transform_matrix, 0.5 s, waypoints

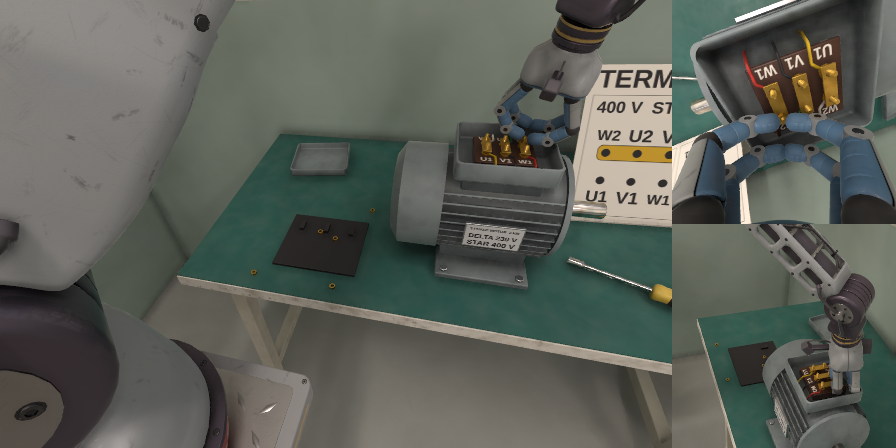R 803 -360 227, 15 11 -98, 27 95 15, 5, tips 18 -11 130, 18 10 130, -18 6 130, -18 -6 129. Base. Camera 225 -214 535, 70 23 -68, 25 -96 -7
matrix: -0.950 0.274 0.152 0.803 0.292 0.950 0.110 -0.360 -0.114 0.149 -0.982 0.227; gripper: 0.005; thumb: 0.018 -0.011 0.130; index: 0.018 0.010 0.130; middle: -0.018 0.006 0.130; ring: -0.018 -0.006 0.129
base: 0.000 0.000 0.000

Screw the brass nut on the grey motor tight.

matrix: -0.796 0.591 0.129 0.800 0.593 0.804 -0.025 -0.366 -0.118 0.057 -0.991 0.226; gripper: 0.000; thumb: 0.018 -0.008 0.128; index: 0.018 0.005 0.128; middle: -0.018 0.004 0.128; ring: -0.018 -0.002 0.127
